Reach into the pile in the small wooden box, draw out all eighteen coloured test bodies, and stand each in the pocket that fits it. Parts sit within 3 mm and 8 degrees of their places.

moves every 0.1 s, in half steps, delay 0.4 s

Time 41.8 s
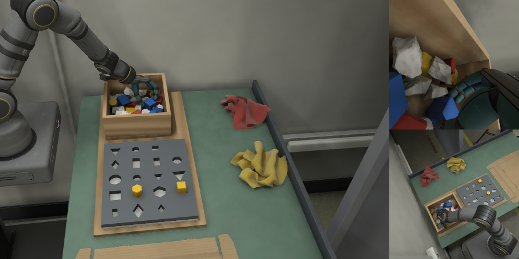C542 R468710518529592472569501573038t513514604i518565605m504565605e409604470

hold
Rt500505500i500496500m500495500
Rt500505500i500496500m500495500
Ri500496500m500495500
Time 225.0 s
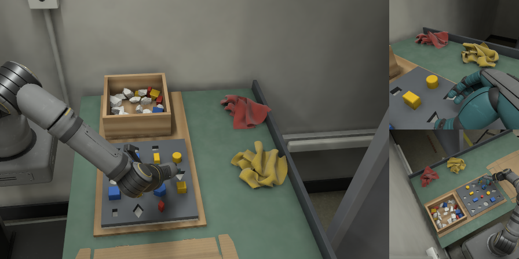C542 R485700429470577556593511535032t513517605i517561606m503561605e414618408

R487476552458478490500t500501500i500499500m500498500
R489476551458478486500t500505499i500496499m500499499
R489476551458478484500t500502500i500499500m500499500
R490476553459478483500t500503500i500497500
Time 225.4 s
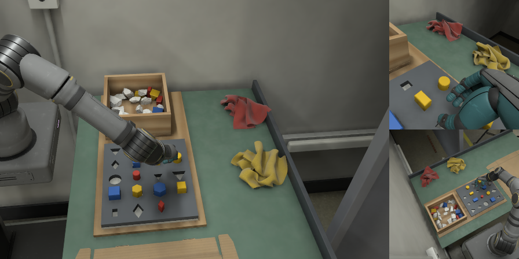C542 R483696437466588534589518542020t513523604i517555606m503556605e413609418

R490478553461476481500t500505499i500496499m500497500
R493478554464476479500t500499500i500501500m500499500
R494480558466474477500
R495482562469472475500
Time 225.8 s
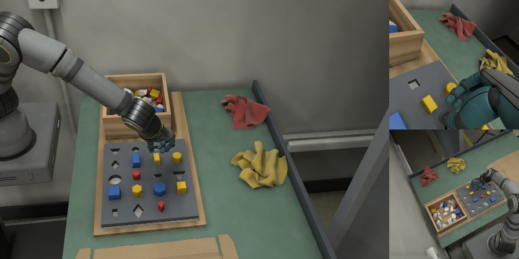C542 R482694443470595512586521547015t513526604i517552605m503554605e409602428

R497484565470470473500
R496486570474468471500
R498486574477468472500
R497488578481466473500
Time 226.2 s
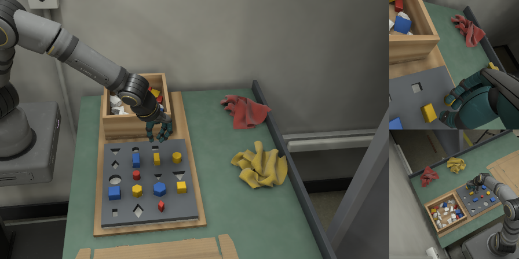C542 R480690451482597487581522554014t513526604i517552605m503553605e404597437

R497492582484466474500
R495494589488462473500
R492498597492462473500
R488504603495458474500
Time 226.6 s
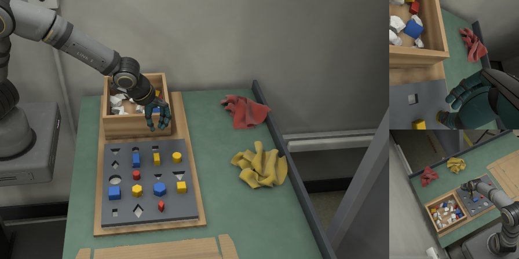C542 R480688462500596472574519564015t513525604i517553605m503553605e399595443

R481508608497458475500
R473512615502456478500
R467512622505456479500
R460512620506456483500
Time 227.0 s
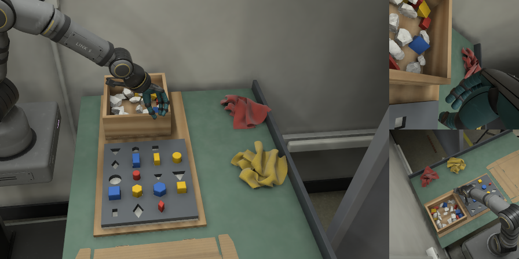C542 R480687475520592467563514576015t513525604i517553605m503553605e397594447

R459518612507456485500
R463544589507464489500
R473568564508474493500
R484564538505484496500
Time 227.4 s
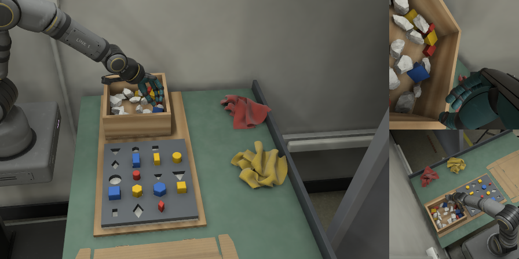C542 R477689493538589474545507589015t513525604i517553605m503553605e397594450

R494542517
hold
hold
hold
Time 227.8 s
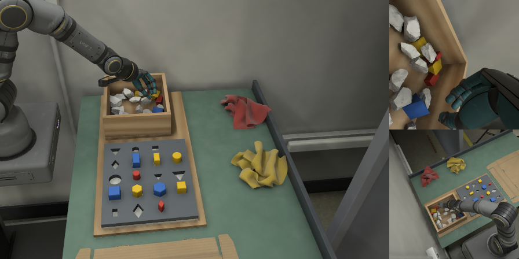C542 R472695507547587485528502596015t513525604i517553605m503553605e402596452

hold
R504510499500498500500
R507522497
R513534495500496500500
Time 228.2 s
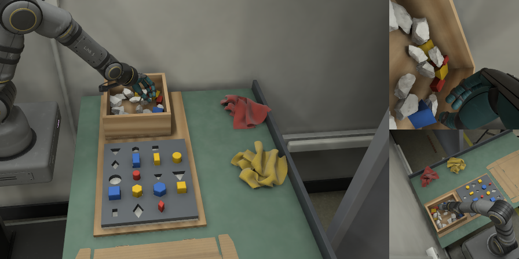C542 R471699509548587486526501597015t513525604i517553605m503553605e406598454

R517540494
R517540494
R516538496498498501500
R513530500
R509526501
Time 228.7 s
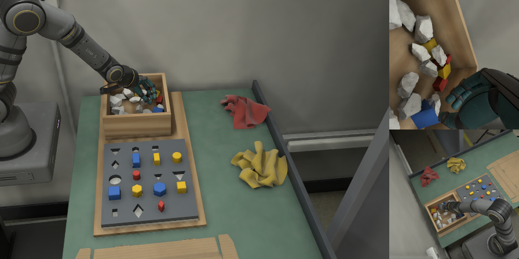C542 R472701508548587487525501597015t513525604i517553605m503553605e408599454

hold
R504508500
hold
hold
